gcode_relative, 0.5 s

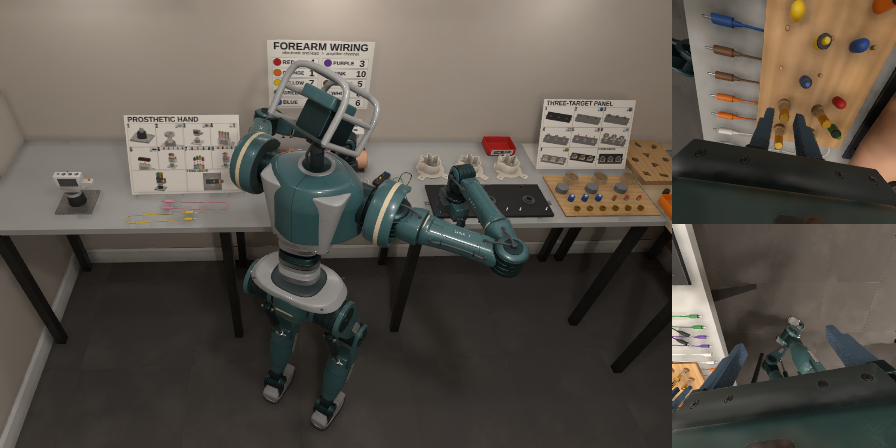R 290 -343 1023, 0 0 -100, -71 -70 0, 110. L 460 100 869, 0 0 -100, 86 50 0, 28. Base. Camera -897 -477 2120, 65 28 -71, 46 -89 6

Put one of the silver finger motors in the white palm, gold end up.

T2 G91 G1 X0.0 Y0.9 Z-11.2
